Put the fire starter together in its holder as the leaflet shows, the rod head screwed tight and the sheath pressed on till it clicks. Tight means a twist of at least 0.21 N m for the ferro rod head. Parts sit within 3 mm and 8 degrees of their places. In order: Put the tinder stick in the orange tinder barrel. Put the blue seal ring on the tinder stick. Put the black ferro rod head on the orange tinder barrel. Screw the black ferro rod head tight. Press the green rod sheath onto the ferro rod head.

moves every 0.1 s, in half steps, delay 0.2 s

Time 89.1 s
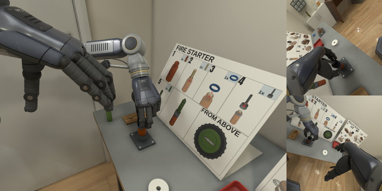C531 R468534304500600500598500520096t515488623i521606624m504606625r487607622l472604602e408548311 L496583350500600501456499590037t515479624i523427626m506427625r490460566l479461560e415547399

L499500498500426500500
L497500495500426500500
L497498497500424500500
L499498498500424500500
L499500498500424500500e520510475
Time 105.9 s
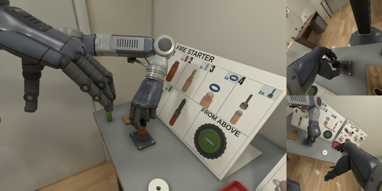C531 R468534303500600500598500520096t515488623i521606624m504606625r487607622l472604602e408548311 L497584350500600500548500588036t515479624i524428625m506427625r490459563l478460558e438530379

L498500499500464500500
L496500499500454500500r500501501l500501501
L496498499501440498500
L498498499501430498500
L496498499500426500500e442534549
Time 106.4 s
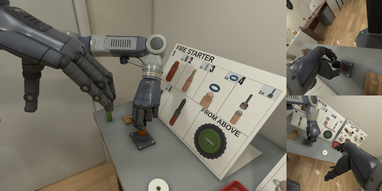C531 R468534303500600500598500520096t515488623i521606624m504606625r487607622l472604602e408548311 L497584350500600501518499598037t515479624i524428625m506427625r490460565l479461559e429536391

L497498497500426500500
L497498497498426499500
L497498497498424499500e452522528
L497500497500424500500
L497500497500426500500
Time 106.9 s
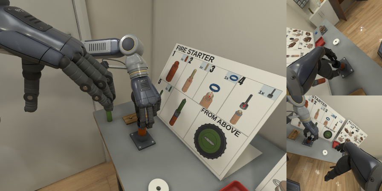C531 R468534303500600500598500520096t515488623i521606624m504606625r487607622l472604602e408548311 L496584350500600500449500586037t515479624i524428625m506427625r490460566l478461560e413545402

L497500497500426500500
L497498497500424500500
L499498496500424500500
L499498496500424500500e516510480
L499498498500424500500
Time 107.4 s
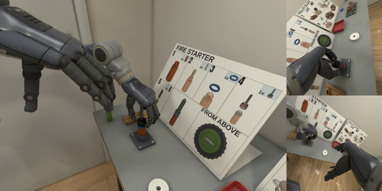C531 R468534303500600500598500520096t515488623i521606624m504606625r487607622l472604602e408548311 L496584350500600500405500531037t515479624i524428625m506427625r490460566l478461560e409549402

L499498498500424500500
L499500498501426502500e543504459
L499500498501426502500
L501498498502434501500
L499500498502446501500
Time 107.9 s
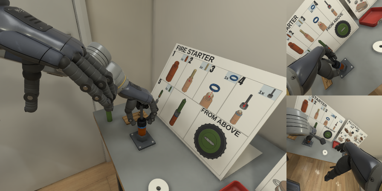C531 R468534303500600500598500520096t515488623i521606624m504606625r487607622l472604602e408548311 L496584350500600499408499462037t515479624i524428625m506427625r490460566l478461560e418551393

L499500498502460501500
L497500497502472501500e521492479
L498498499500486500500
L498498499499496502500
hold
